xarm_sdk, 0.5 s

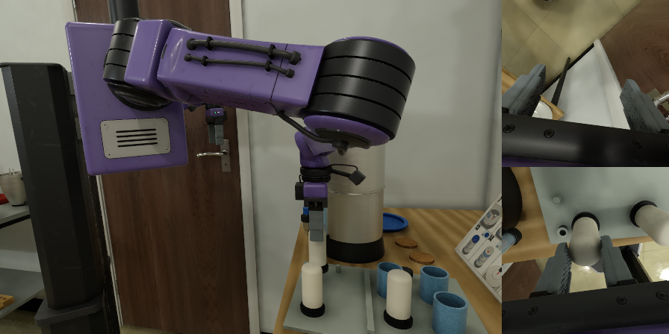R 405 -169 130, 0 0 -100, -59 -81 0, 39. L 326 385 312, 0 0 -100, 0 100 0, 94. Base. Camera 47 -699 398, 35 92 -17, 93 -37 -6
right.set_servo_cartesian([404.7, -169.4, 129.6, -179.7, 0.0, -36.2])
right.set_gripper_position(349)
left.set_servo_cartesian([326.1, 385.1, 312.4, -179.9, -0.2, 179.9])
left.set_gripper_position(850)
base.move(0.0, 0.0, 0.0)

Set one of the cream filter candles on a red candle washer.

right.set_servo_cartesian([406.5, -169.1, 306.9, -179.9, 0.1, -36.2])
right.set_gripper_position(313)
left.set_servo_cartesian([325.5, 385.4, 312.5, -179.9, -0.2, 179.9])
